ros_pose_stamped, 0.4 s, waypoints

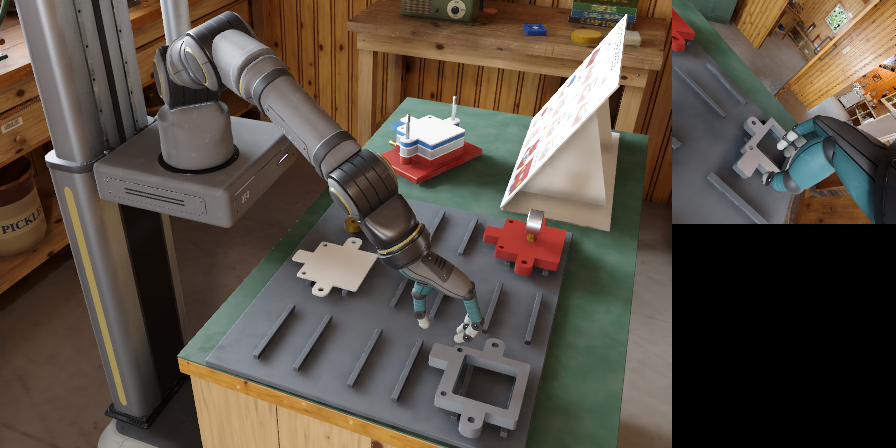R 601 -305 92, 0 0 -100, 100 -1 0, 34, tips 13 16 104, 18 62 105, 3 63 105. Base. Camera 712 -936 657, -31 78 -55, 93 37 -1
pose: {position: {x: 0.6013, y: -0.3048, z: 0.0917}, orientation: {x: -0.710, y: -0.704, z: 0.001, w: 0.001}}
gripper: {position: 0.0338}
thumb: {thumb_x: 0.0129, thumb_y: 0.0161, thumb_z: 0.1044}
index: {index_x: 0.0175, index_y: 0.0624, index_z: 0.1048}
middle: {middle_x: 0.0031, middle_y: 0.0627, middle_z: 0.1051}
base: {forward: 0.0000, left: 0.0000, turn_left: 0.000}

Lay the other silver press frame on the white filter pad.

pose: {position: {x: 0.6229, y: -0.3185, z: 0.0394}, orientation: {x: -0.714, y: -0.701, z: 0.001, w: 0.002}}
gripper: {position: 0.0340}
thumb: {thumb_x: 0.0130, thumb_y: 0.0159, thumb_z: 0.1044}
index: {index_x: 0.0176, index_y: 0.0617, index_z: 0.1049}
middle: {middle_x: 0.0031, middle_y: 0.0626, middle_z: 0.1051}
base: {forward: -0.0001, left: 0.0001, turn_left: 0.000}
